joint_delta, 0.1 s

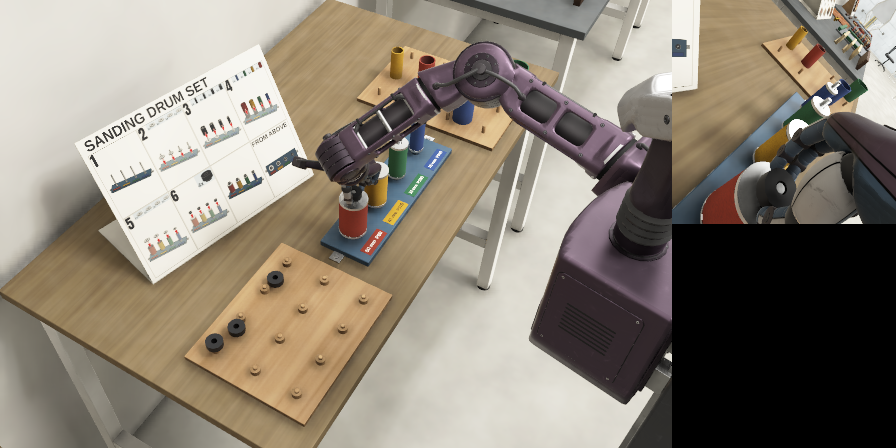R joints 105 2 -134 76 92 -81 140, 561 -70 119, 1 0 -100, 32 -95 0, 27, tips 11 18 104, 20 58 105, 5 58 105, -8 35 47, -18 35 43. Torso joints 731. Base. Camera -70 662 1107, 45 -49 -74, -74 -67 0

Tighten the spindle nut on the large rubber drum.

R498500502498503498498508t501496500i501506500m500506500r500499501l500500500 B500500500
